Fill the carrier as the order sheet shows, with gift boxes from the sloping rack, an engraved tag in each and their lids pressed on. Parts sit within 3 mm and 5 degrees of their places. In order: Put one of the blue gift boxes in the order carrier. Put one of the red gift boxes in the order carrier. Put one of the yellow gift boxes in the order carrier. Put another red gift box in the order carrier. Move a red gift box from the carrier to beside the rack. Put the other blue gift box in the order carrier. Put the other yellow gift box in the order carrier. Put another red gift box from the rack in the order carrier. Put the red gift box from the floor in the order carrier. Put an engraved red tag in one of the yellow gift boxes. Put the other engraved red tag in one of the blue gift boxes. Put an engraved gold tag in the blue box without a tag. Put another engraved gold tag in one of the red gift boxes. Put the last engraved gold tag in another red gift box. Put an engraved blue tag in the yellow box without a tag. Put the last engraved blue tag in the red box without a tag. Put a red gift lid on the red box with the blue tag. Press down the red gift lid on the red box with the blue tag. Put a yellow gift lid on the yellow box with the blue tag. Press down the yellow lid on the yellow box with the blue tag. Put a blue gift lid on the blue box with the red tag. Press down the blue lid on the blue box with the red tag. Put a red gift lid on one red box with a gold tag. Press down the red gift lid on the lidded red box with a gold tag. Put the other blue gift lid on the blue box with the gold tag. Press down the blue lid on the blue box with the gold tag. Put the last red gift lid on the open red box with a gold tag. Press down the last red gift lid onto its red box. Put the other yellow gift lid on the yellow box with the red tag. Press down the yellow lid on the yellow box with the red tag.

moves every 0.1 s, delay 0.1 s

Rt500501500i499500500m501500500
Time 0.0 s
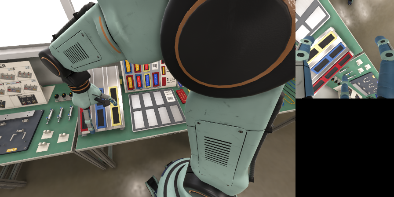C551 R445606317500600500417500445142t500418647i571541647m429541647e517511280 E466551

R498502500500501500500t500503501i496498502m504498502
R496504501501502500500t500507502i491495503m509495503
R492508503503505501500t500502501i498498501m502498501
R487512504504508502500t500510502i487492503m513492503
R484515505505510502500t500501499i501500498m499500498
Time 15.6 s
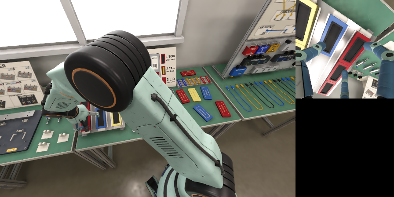C551 R413643332494593536402500482097t500444646i549528646m451528646e483532288 E466551

R480515502
R488518505
R495515506
R498510505
R500505502
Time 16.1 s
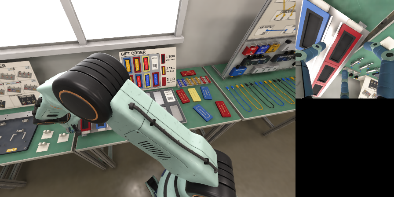C551 R403650333493592539402501482097t500444646i549528646m451528646e474541289 E466551

R500502501
R500500500
hold
R500500500
R500503502
R499506504
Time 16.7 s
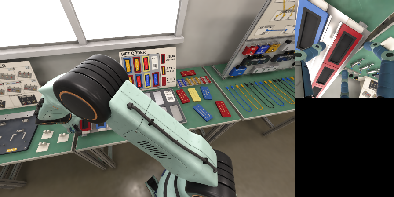C551 R403652333493592540402500482097t500444646i549528646m451528646e474542289 E466551

R499508506
R499509506
R499509505
R499507503
hold
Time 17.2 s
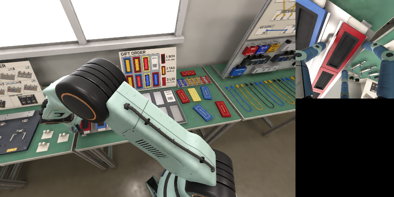C551 R402656336493592539402500482097t500444646i549528646m451528646e472545291 E466551

hold
R501500500t500504500i495497500m505497500
hold
Rt500504500i495497500m505497500
Rt500503500i495497500m505497500
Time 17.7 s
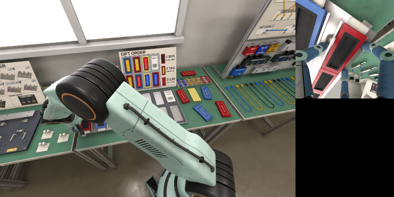C551 R402657336493592540402500482088t500447646i545526646m455526646e472545291 E466551

Rt500504500i496497500m505497500
Rt500505500i496497500m505498500
Rt500505500i496497500m504498500
Rt500505500i496498500m504498500
Rt500505500i496498500m504497500
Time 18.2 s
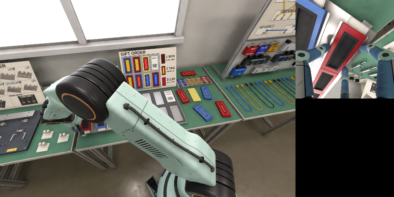C551 R402657336493592540402500482075t500453646i539522646m461523646e472545291 E466551

Rt500499500i501500500m504497500
Rt500499500i501500500m504497500
hold
Rm504497500
hold
Rt500505499i494496499m505496499
R500500500t500511498i487492497m511492497
R500498499t500515498i482490496m517489495
R500496498i487491497m514489496
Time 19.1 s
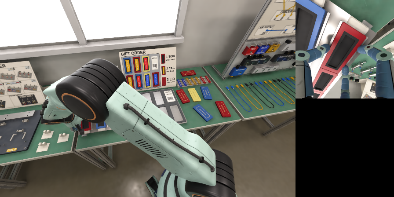C551 R402657336493592540402500482065t500454646i532521645m469521646e472545291 E466551

R500495498t500518497i491490498m510488497
R500495498t500519497i497490499m505488498
Rt500517497i492491497m508490497
hold
R500499500
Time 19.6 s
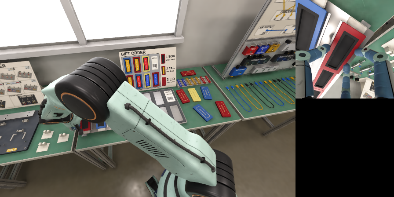C551 R402655335493592540402500482056t500454647i525520645m476520645e472544291 E466551

hold
hold
R500502501i496491498
R500504502
R500506503
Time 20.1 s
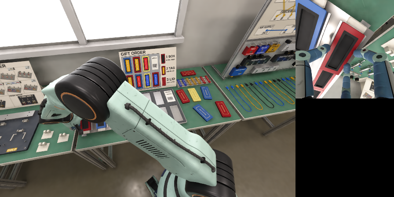C551 R402655336493592539402500482054t500454647i522519644m478520645e472544291 E466551

R500506503t500513498i497495499m505493498
R500506503t500504500i500498500m501497500
Rt500499500i502500501m498500501
Rt500497500i504501501m496501501
Rt500495500i506502501m494502500
